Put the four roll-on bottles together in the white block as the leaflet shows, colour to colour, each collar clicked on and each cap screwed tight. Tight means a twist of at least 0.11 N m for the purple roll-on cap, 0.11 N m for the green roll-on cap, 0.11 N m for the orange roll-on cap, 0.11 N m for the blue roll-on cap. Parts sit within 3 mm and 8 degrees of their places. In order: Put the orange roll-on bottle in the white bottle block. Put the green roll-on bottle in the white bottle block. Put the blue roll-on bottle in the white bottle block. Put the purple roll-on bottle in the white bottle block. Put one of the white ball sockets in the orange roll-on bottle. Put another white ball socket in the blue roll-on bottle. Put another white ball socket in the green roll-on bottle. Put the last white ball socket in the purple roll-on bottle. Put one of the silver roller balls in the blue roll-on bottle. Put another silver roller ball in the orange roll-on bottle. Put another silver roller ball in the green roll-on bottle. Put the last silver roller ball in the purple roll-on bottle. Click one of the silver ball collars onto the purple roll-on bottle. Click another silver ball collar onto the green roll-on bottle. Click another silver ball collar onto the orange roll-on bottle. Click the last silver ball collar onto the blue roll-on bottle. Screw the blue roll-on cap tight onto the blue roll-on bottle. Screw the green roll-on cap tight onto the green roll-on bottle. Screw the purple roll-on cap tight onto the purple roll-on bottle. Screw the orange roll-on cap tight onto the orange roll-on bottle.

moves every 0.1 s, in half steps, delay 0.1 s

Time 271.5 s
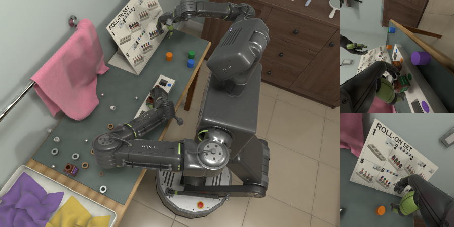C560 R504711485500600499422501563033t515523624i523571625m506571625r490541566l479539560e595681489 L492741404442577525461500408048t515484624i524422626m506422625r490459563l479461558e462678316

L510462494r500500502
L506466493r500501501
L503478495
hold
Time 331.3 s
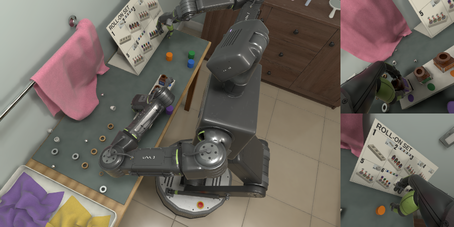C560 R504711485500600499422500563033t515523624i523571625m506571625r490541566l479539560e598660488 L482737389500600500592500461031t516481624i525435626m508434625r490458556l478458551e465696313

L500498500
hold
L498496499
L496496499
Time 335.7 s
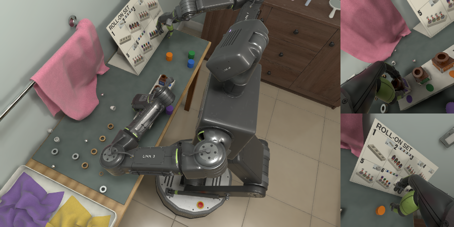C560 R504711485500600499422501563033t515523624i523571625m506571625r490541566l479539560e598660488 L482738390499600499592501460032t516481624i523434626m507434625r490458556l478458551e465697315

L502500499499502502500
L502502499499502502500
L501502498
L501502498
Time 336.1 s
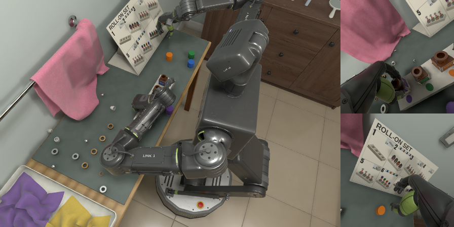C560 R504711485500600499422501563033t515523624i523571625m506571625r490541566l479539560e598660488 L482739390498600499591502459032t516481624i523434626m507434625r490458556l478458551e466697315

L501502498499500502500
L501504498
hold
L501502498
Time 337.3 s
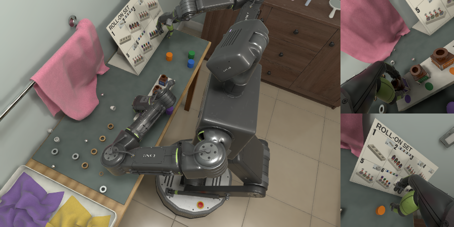C560 R504711485500600499422501563033t515523624i523571625m506571625r490541566l479539560e598660488 L482742390496600498591503459032t515481624i523434626m507434625r490458556l478458551e466698315

L501504498
L501502498498500499500
L501502498
L501502498
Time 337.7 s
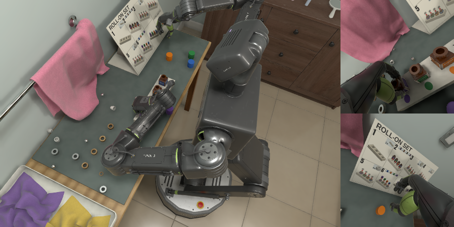C560 R504711485500600499422501563033t515523624i523571625m506571625r490541566l479539560e598660488 L482743390496600497591502459032t515481624i523434626m507434625r490458556l478458551e466698315

hold
L502504499
hold
L501504498
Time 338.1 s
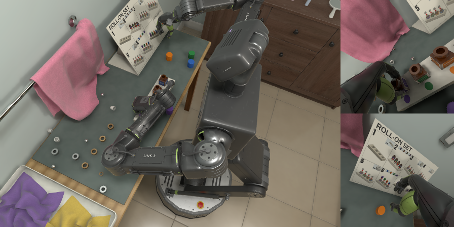C560 R504711485500600499422500563033t515523624i523571625m506571625r490541566l479539560e598660488 L482743390496600497591502459031t515480624i523434626m507434626r490458556l478458551e466699315

hold
L501504498501500498500
L501502498499498498500
L501498498500500500500
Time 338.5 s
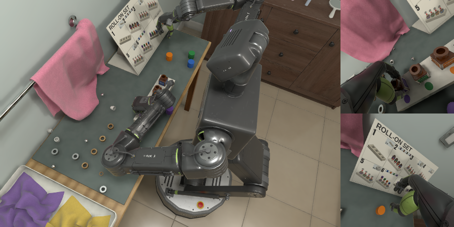C560 R504711485500600499422500563033t515523624i523571625m506571625r490541566l479539560e598660488 L482743390497600497592501460031t515480624i523434626m507434626r490458556l478458551e466699315

hold
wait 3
Lt503464488i498520493m498516494
Lt501486497i500508498m499506498
Lt500501500i500499500m500499500
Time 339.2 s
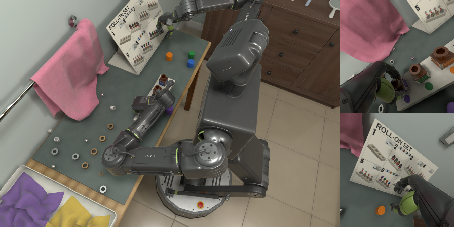C560 R504711485500600499422501563033t515523624i523571625m506571625r490541566l479539560e598660488 L482743390497600497591502460032t515480624i523434626m506434626r490458556l478458551e466699315

Lt500503500i500497500m501497500
Lt500504500i499495500m501495500
Lt501511499i499483499m501484499r500502503l500501501
Lt501509500i500486499m500487499r500502506l501502505
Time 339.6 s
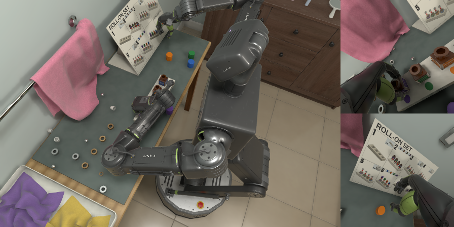C560 R504711485500600499422501563033t515523624i523571625m506571625r490541566l479539560e598660488 L482743390497600497591502460038t514484624i523431626m507431626r490458556l478458551e466699315

Lt501503500i501491499m500491499r500502506l500501504
Lt500498501r500500503l500501503
Lt500496500i501501500r500500502l501502503
Lm500501500r500500502l501502503
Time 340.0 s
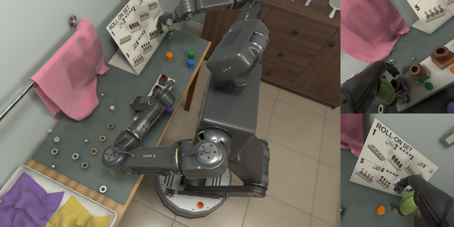C560 R504711485500600499422501563033t515523624i523571625m506571625r490541566l479539560e598660488 L482743390497600497591502460057t515490624i523418625m507418625r490460562l478460555e466699315

hold
Lr500500502
L501486498r500500502l500499501
L501472496
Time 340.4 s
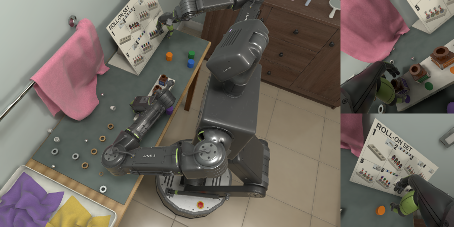C560 R504711485500600499422501563033t515523624i523571625m506571625r490541566l479539560e598660488 L482743390497600497591502460054t515488624i524419625m507419625r490460564l479462558e466699315

L501456496l500499501e492472508
L500446492500502500500l500500501e484446506
L494454474502506499500
L487474453502510499500e491470438
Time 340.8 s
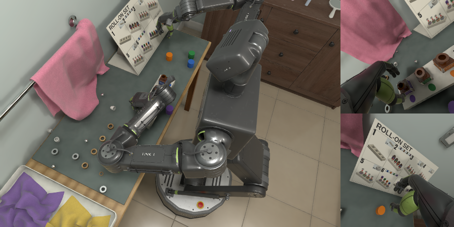C560 R504711485500600499422501563033t515523624i523571625m506571625r490541566l479539560e598660488 L482733389497600498591502458054t515488624i524419625m507419625r490460566l479461559e464692316

L482488442503514497500
L479496439503516497500
L483500448501512496500
L488498466501508498500
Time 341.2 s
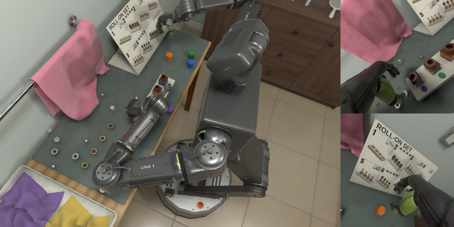C560 R504711484500600499422500563033t515523624i523571625m506571625r490541566l479539560e598659488 L478731377499600500586501450054t515488624i524419625m507419625r490460566l478461559e464688298

L494498484
L500498494500502500500
hold
hold
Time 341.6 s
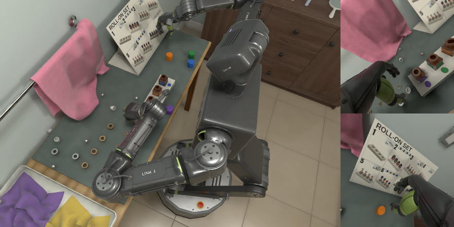C560 R504711485500600499422501563033t515523624i523571625m506571625r490541566l479539560e598659488 L477731374499600500585500447054t515488624i524419625m507419625r490460566l478461559e465687291

hold
hold
L499500498
hold
hold
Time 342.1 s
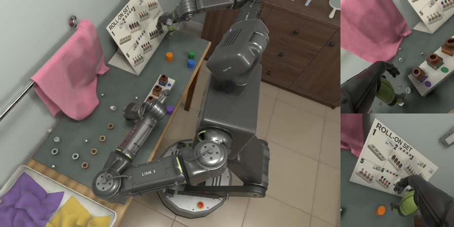C560 R504711485500600499422501563033t515523624i523571625m506571625r490541566l479539560e598659488 L476731374499600500585500447054t515488624i524419625m507419625r490460566l478461559e465687291

L501500498
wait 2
Li500499500
Lt500505501i499493501m499510496
Lt500514501i496485501m498526483
Lt500520500i494479499m499533464
